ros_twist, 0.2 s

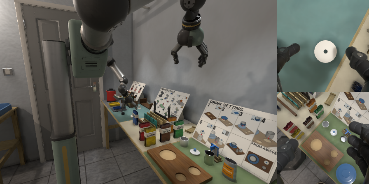R 415 -424 1321, 45 45 -77, 71 -71 0, 79, tips 0 -49 145, 23 47 146, 0 47 147, -23 48 147. L 453 293 904, 49 22 -84, 41 -91 0, 73, tips 0 46 145, 23 -99 133, 0 -44 146, -23 -101 131. Base. Camera -33 -860 1296, 42 89 -19, 90 -43 -1

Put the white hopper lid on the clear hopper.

right_twist: {linear: {x: 0.001, y: -0.002, z: -0.001}, angular: {x: 0.01, y: 0.00, z: 0.00}}
right_gripper: {position: 0.079}
right_thumb: {thumb_x: 0.000, thumb_y: 0.000, thumb_z: 0.000}
right_index: {index_x: 0.000, index_y: 0.000, index_z: 0.000}
right_middle: {middle_x: 0.000, middle_y: 0.000, middle_z: 0.000}
right_ring: {ring_x: 0.000, ring_y: 0.000, ring_z: 0.000}
left_twist: {linear: {x: 0.005, y: -0.068, z: -0.091}, angular: {x: 0.08, y: 0.09, z: -0.16}}
left_gripper: {position: 0.073}
left_thumb: {thumb_x: 0.000, thumb_y: 0.000, thumb_z: 0.000}
left_index: {index_x: 0.000, index_y: 0.000, index_z: 0.000}
left_middle: {middle_x: 0.000, middle_y: 0.000, middle_z: 0.000}
left_ring: {ring_x: 0.000, ring_y: 0.000, ring_z: 0.000}
cmd_vel: {linear: {x: 0.000, y: 0.000}, angular: {z: 0.00}}
